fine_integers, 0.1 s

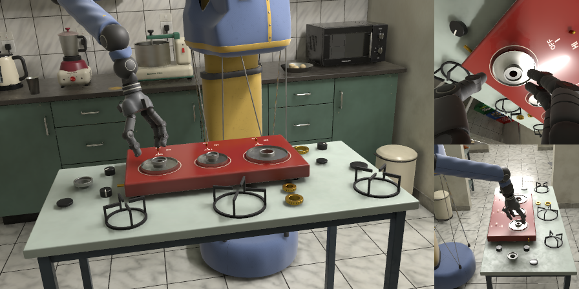R 599 -647 137, 26 12 -96, -52 86 -3, 81, tips 0 -52 177, 15 51 178, -15 51 178. Base. Camera 1953 -950 632, -87 35 -34, 39 92 -5
59903,-64745,13747,-7741,27489,675,8095,0,-5239,17701,1517,5100,17820,-1517,5113,17848,0,0,0

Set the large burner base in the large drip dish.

58548,-68579,13829,-7946,28202,496,8169,0,-5276,17701,1517,5146,17822,-1517,5161,17849,0,0,3
